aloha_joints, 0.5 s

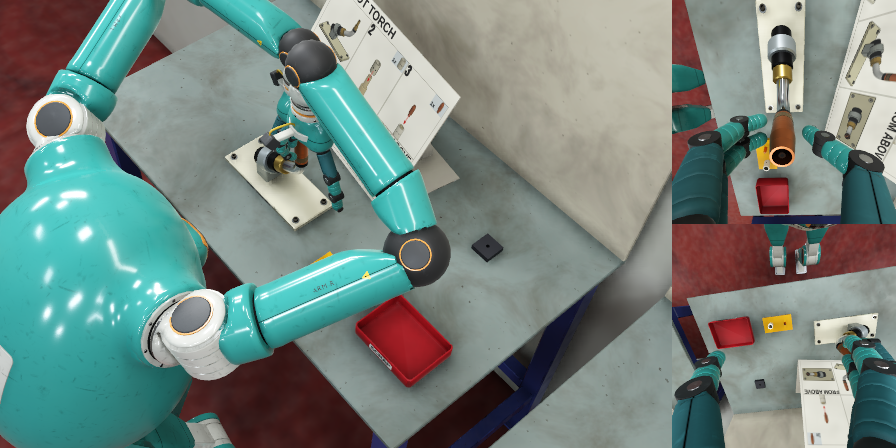R joints 125 53 -48 109 120 -115 5, 363 -79 1132, 0 0 -100, 0 100 0, 126, tips 0 -75 146, 12 74 147, -12 74 147. L joints 132 58 -89 108 -67 84 75, 447 81 992, -1 0 -100, 100 0 -1, 38, tips 0 29 145, 12 -26 146, -12 -26 146. Torso joints 406. Base. Camera -132 -826 2233, 35 47 -81, 82 -57 2
[2.310, 1.016, -1.545, 1.877, -1.168, 1.463, 1.309, 0.30, 0.000, 0.029, 0.145, 0.012, -0.026, 0.146, -0.012, -0.026, 0.146, 2.177, 0.918, -0.832, 1.900, 2.098, -2.007, 0.094, 1.00, 0.000, -0.075, 0.146, 0.012, 0.074, 0.147, -0.012, 0.074, 0.147, 0.406, 0.000, 0.000, 0.000]

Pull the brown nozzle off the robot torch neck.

[2.310, 1.016, -1.545, 1.876, -1.168, 1.463, 1.309, 0.19, 0.000, 0.022, 0.145, 0.012, -0.019, 0.147, -0.012, -0.019, 0.147, 2.177, 0.917, -0.832, 1.900, 2.098, -2.007, 0.094, 1.00, 0.000, -0.075, 0.146, 0.012, 0.074, 0.147, -0.012, 0.074, 0.147, 0.406, 0.000, 0.000, 0.000]
